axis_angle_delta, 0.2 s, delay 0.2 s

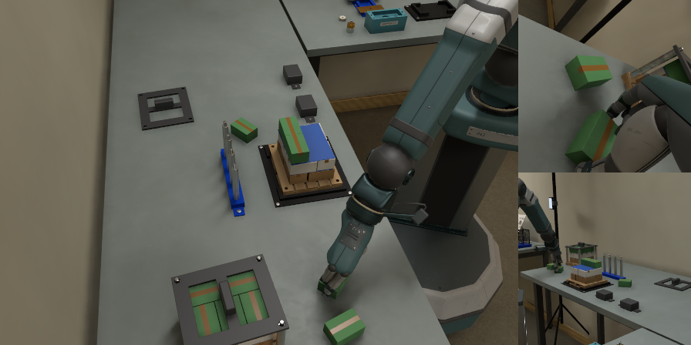R 594 -304 24, -5 -14 -99, 94 -33 0, 38, tips 15 11 124, 15 84 126, 7 44 75. Base. Camera 1054 -329 769, -67 -18 -72, -25 97 -1

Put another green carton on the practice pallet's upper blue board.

position: -0.1 -0.1 1.3; gripper: 2.0; thumb: 0.1 1.1 -0.1; index: 0.1 -1.1 -0.1; middle: 0.0 0.0 -0.3
base: 0.0 0.0 0.0
